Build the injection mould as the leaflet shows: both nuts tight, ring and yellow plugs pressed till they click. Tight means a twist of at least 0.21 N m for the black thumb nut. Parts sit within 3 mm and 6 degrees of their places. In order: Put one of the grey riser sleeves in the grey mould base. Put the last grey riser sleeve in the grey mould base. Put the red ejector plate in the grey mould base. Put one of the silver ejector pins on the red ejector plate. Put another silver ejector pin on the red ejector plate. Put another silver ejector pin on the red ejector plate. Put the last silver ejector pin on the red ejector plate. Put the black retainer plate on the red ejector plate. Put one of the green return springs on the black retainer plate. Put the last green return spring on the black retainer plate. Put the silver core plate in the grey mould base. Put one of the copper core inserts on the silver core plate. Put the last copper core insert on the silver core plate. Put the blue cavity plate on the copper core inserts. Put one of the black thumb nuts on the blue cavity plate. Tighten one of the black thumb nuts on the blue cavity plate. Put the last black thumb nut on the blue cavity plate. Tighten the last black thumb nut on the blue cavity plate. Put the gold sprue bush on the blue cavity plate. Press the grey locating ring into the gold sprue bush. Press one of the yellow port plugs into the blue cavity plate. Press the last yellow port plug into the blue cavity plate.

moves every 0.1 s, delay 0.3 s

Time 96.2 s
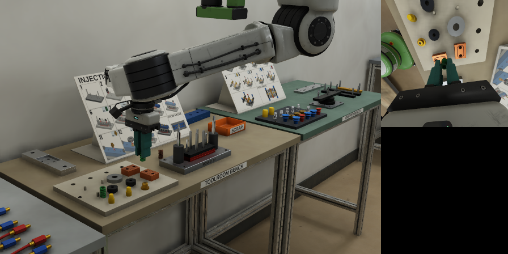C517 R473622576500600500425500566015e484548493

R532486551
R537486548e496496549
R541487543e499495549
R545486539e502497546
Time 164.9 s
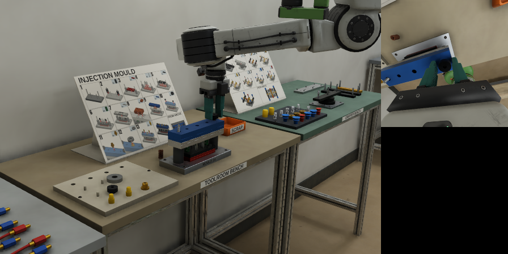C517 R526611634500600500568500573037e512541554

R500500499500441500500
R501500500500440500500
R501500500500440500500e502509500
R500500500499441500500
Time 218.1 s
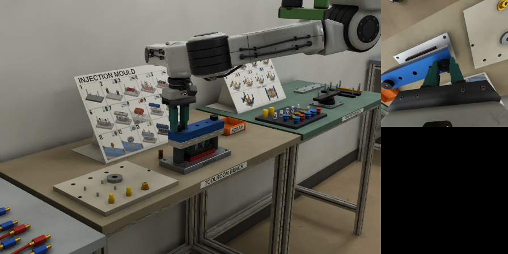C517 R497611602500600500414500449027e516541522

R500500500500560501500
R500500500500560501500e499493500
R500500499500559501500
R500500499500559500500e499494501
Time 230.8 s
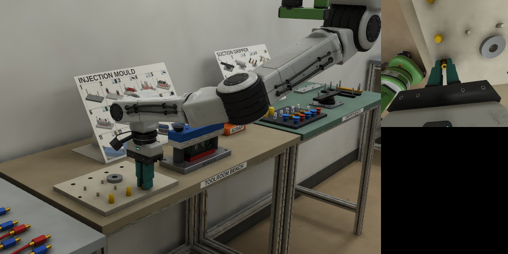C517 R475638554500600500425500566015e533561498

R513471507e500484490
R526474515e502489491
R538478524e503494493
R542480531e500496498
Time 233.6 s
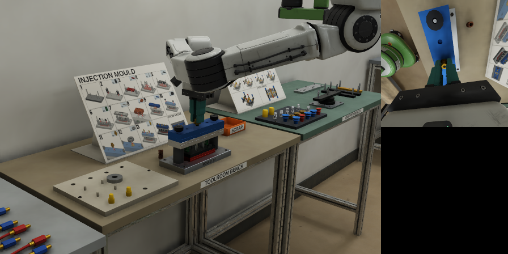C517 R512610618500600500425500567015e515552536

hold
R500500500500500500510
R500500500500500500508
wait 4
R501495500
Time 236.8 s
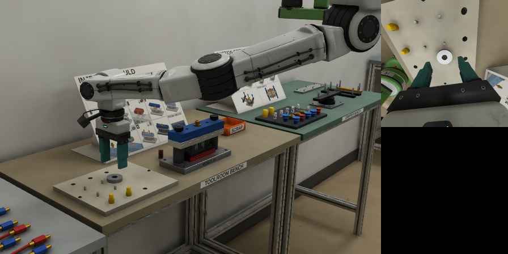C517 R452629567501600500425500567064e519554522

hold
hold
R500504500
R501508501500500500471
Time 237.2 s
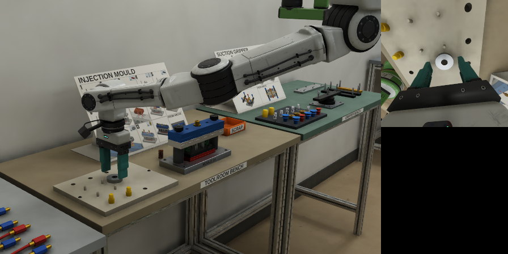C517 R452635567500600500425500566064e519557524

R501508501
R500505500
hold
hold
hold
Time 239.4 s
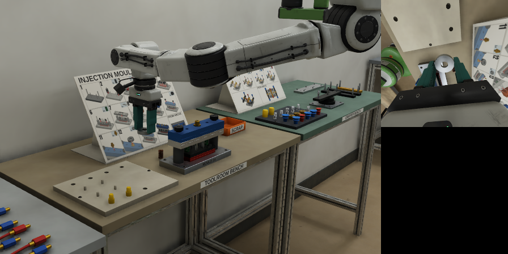C517 R474611602500600500425500566045e515548530

R553480520e498496506
R551482516e498497507
R542490510e499500506
R530500506
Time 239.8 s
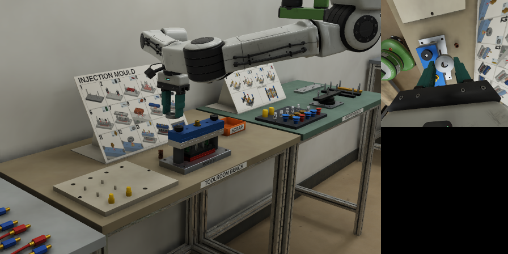C517 R495602614499600500425499566045e514546533

R517512503
R507519502
R502514500
R500505500
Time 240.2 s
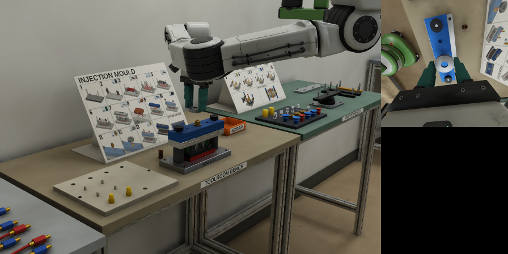C517 R511600618500600500425500566045e514546535

R500500500
hold
R500500500
R500504500
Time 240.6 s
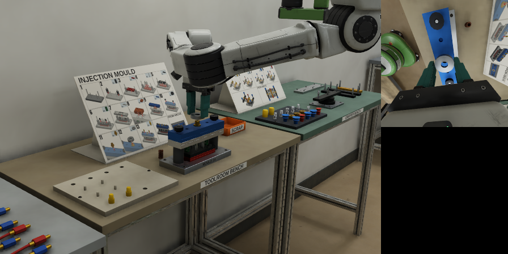C517 R512605618500600500425500566045e514549536

R500509500
R500510500
R500510500
R500509500
R500509500
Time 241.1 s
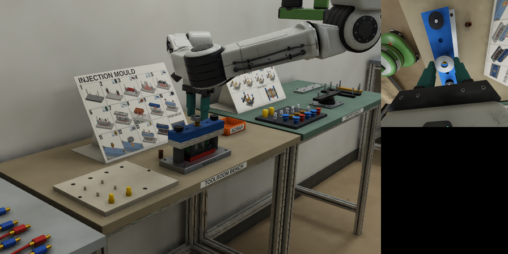C517 R512607618500600500425500566045e515550536

R500508500
R500508500
R500512500
R500514500
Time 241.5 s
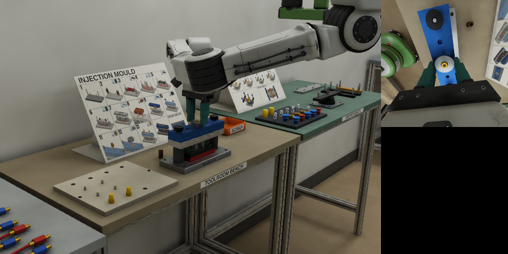C517 R512611618500600500425500567045e515553536

R500513500
hold
hold
R500505500e500500501
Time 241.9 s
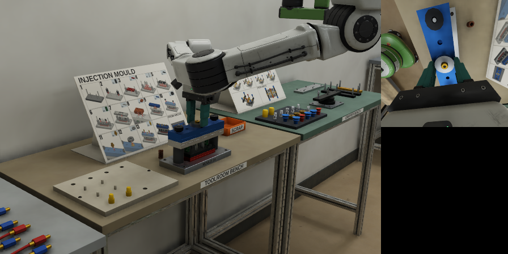C517 R512612618500600500425499567045e516553535

R500498500e499496501
R500497500e499497501
Re499497501
hold
hold
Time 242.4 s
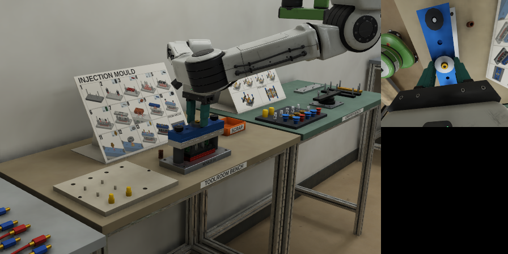C517 R512612618499600500425499567045e516553535

R500497500500500500510
hold
hold
hold
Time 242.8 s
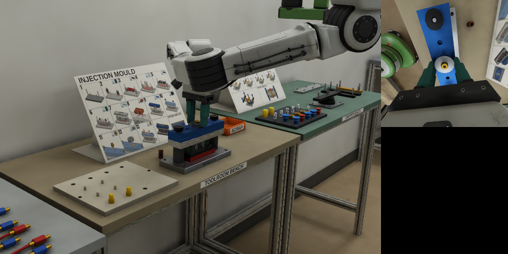C517 R512612618500600500425500567045e515552535

hold
hold
R500494500
R500482500
R500472499
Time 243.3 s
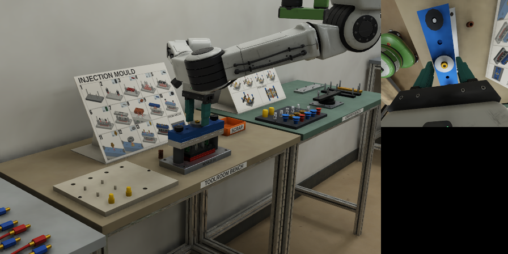C517 R512611618500600500425500567055e515552535

R498468497
R493477489500500500475
R487492477
R480505467e506499469
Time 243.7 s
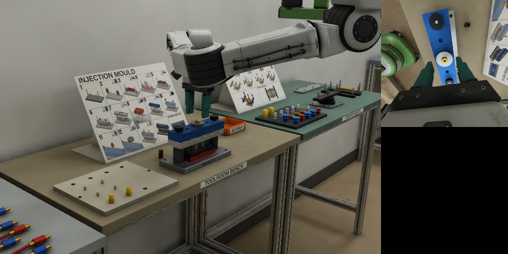C517 R512602618500600500425499567055e514549535

R475513459e510503462
R472516454e513505461
R471517452e515506462
R470517452e515505466
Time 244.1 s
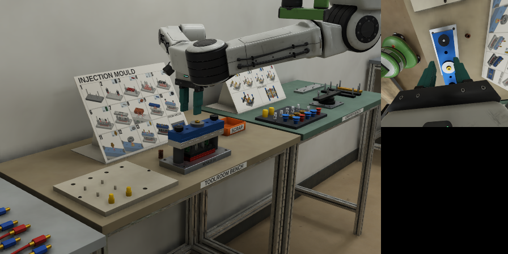C517 R505600607500600500425499567039e515546527

R471517452e515505469
R471517453e515505473
R471517453e514504477
R471517453e513503480
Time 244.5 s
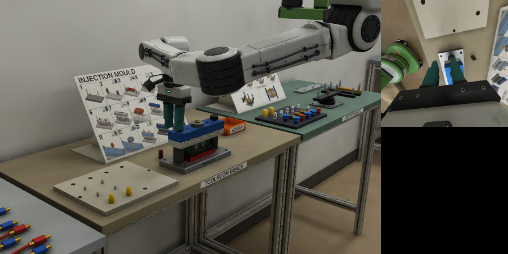C517 R492608586500600500425500567030e521548511

R471516452e511502483
R471516453
R471516453
R475518458
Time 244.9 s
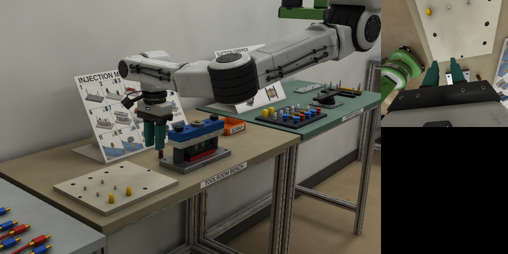C517 R479615566500600500425500567030e527550500

R480520466
R487522479
R494523490
R498518497
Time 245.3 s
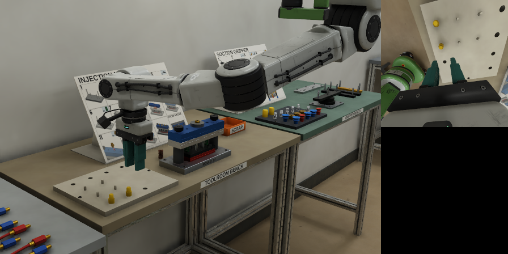C517 R468623547500600500425500567030e531552495

R500508500
hold
hold
hold
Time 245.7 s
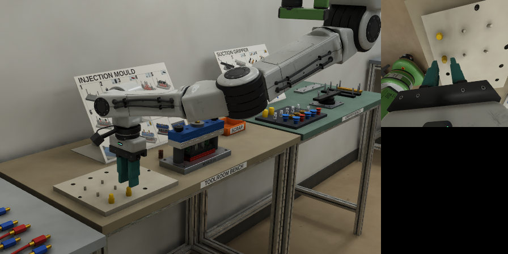C517 R465631543500600500425500567030e532557497

R500508500e499501502
R500515500500500500470e499504504
R501512501
R500506500
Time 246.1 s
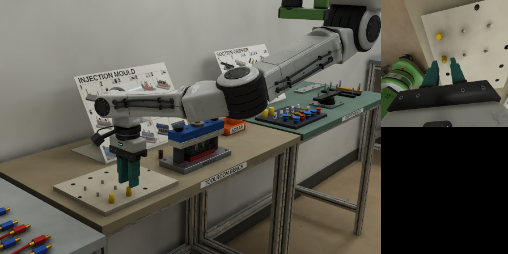C517 R465632543500600500425499567030e532557497

R500502500
hold
hold
hold
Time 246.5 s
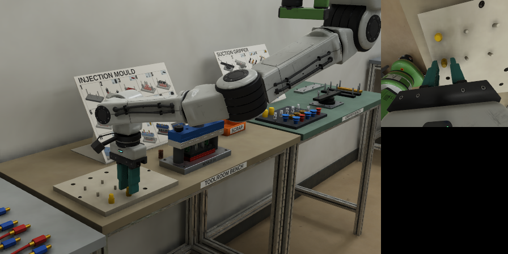C517 R465636543500600500425500567025e532559498

hold
hold
R500490500
R501479500
R505471502
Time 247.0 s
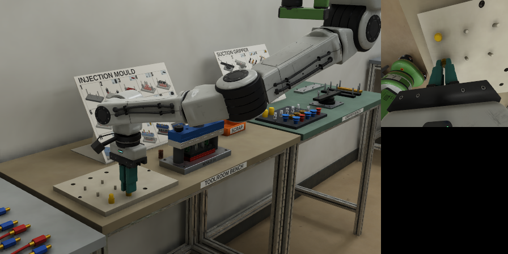C517 R465636543500600500425500567011e532559498

R511469507
R523474516
R536481525e505493490
R542484531e503494493
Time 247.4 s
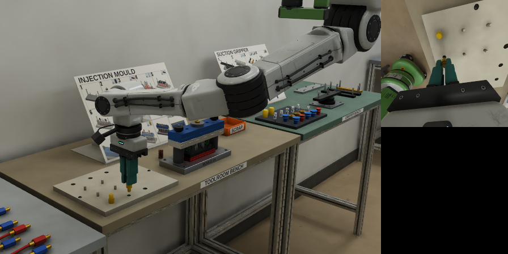C517 R466629543499600500425499567010e532556496

R544485535e500497498
R543485539e496499504
R541484541
R538484543
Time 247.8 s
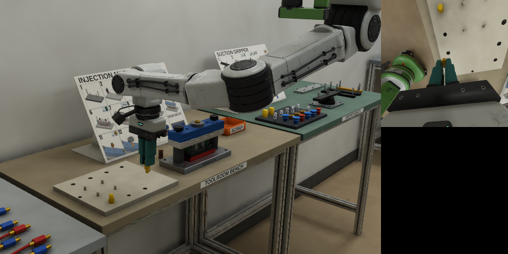C517 R479619553499600500425499567010e534552491

R535484546
R532484548
R530484549e478496535
R526484550e477494541
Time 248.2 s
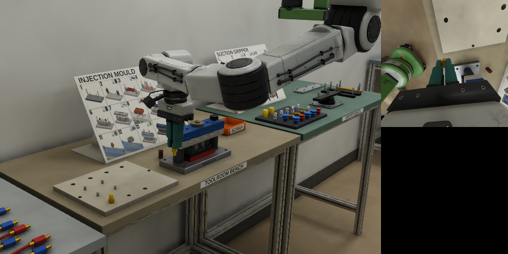C517 R497613570499600500425499567010e532552495

R523484551e478495545
R521485553e480496550
R518485554e482494553
R514485554
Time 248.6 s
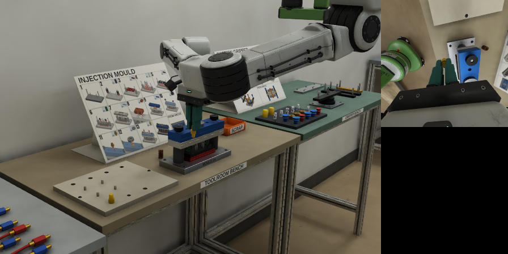C517 R510606591499600500425500567010e522551509

R511487550
R508495540
R505504528
R502514515
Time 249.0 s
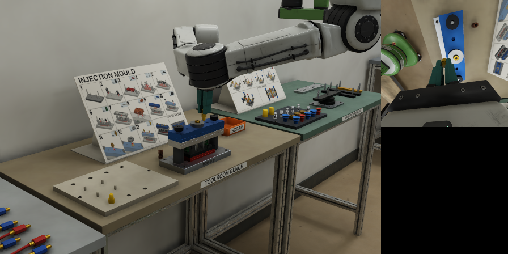C517 R518599614500600500425500567010e515548532

R501519506
R500513501
R500504500
hold
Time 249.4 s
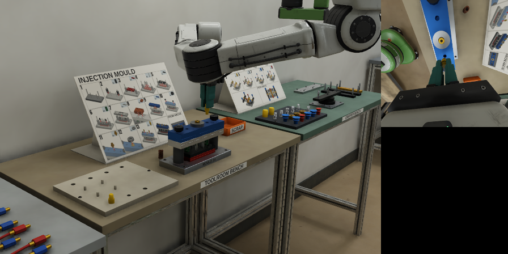C517 R520601627500600500425500567010e514549545

hold
R501506500
R501511500e501503499
R501513499
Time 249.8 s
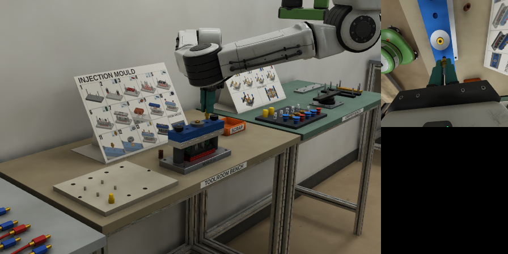C517 R520604627500600500425500567010e514551545

R500511499
R500510500
R500509500
R500512500
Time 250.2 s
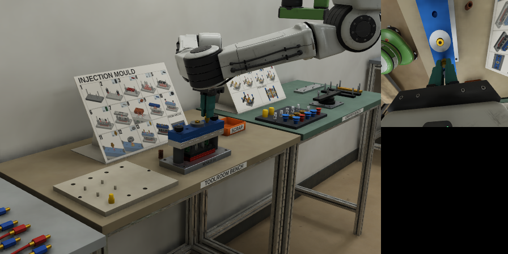C517 R521608627499600501425499567010e515552545

R500514500
R500513500
hold
hold
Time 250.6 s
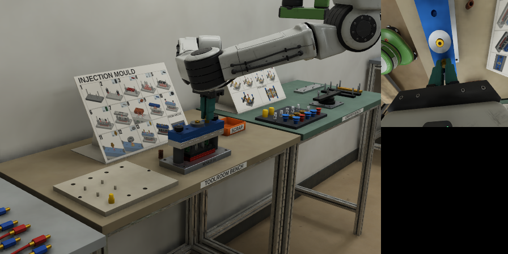C517 R520610627500600501425499567011e515553545

R500506499
R500499499
R500497500
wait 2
R500497500500499500510
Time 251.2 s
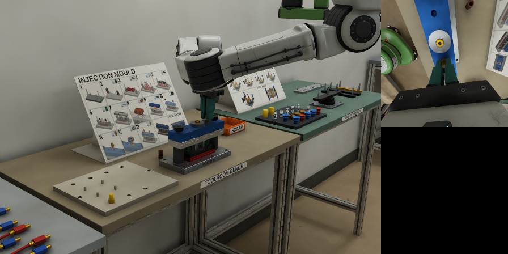C517 R520610627500600500425500567010e515554545

hold
hold
hold
hold
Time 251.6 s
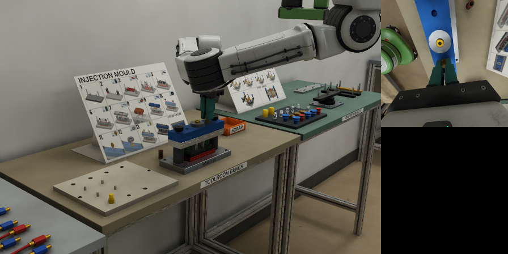C517 R520610627500600500425500566010e515554545

hold
R501495500
R501486499
R500480496
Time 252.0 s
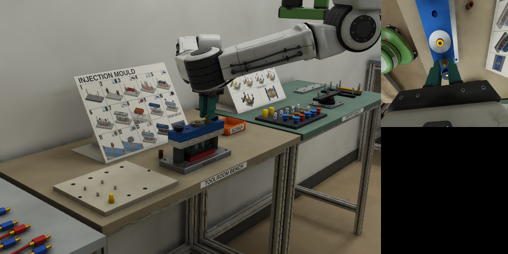C517 R520609627500600500425500566020e515553545

R498479491e496485492
R496485481500500500509e498489480
R492497466
R488507454
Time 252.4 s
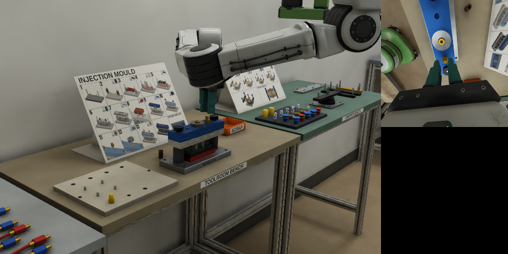C517 R520603626500600500425500566020e514551544

R485511449
R483512447
R481512447e518502450
R479512448e519499455
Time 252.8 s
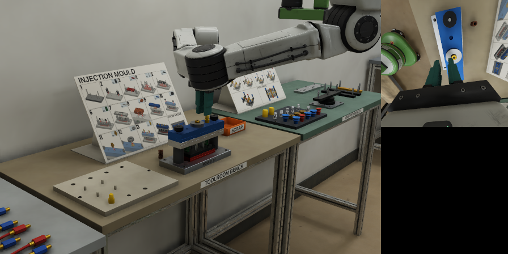C517 R516602611500600501425499566023e515550531

R476512450e520500459
R474513451e520501464
R472512452e520501468
R469512453e518499473
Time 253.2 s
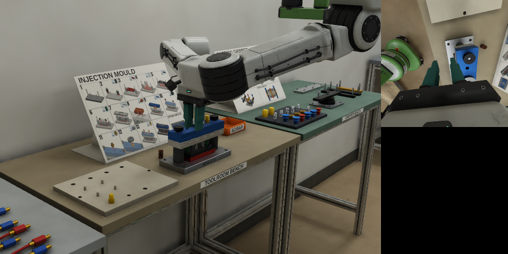C517 R507608588500600501425499566029e523551509

R467513454
R465512456
R464512458
R462512459
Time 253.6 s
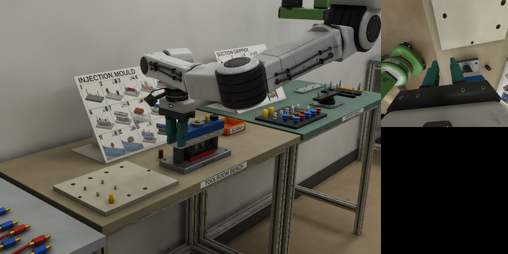C517 R494613567500600501425500566029e531551495

R460512461e499498500
R458512463e495497505
R457511465
R459512469
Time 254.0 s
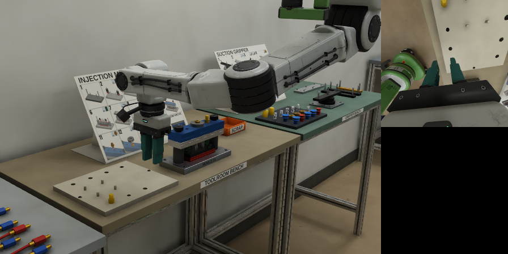C517 R478619549500600501425500566029e535552490

R465514475
R475517484
R487520493
R495516498
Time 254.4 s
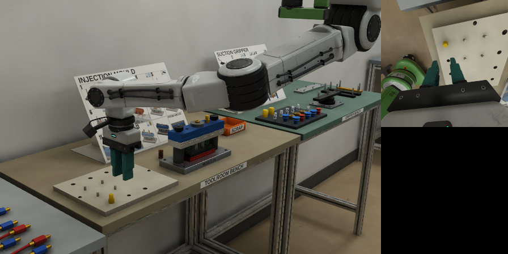C517 R460624535500600501425500566029e532552494

R499508500
hold
hold
hold
